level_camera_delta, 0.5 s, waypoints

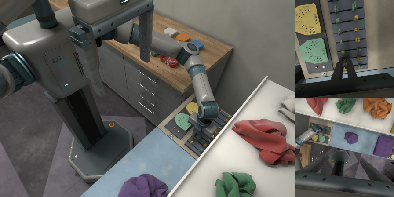R -52 264 292, 0 100 0, -65 0 -76, 128. L 257 882 444, 0 100 0, 71 0 -71, 14. Base. Camera 914, 0 77 63, 100 0 0

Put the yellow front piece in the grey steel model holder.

R500500500500500500500 L503456530500500500495 B500500500
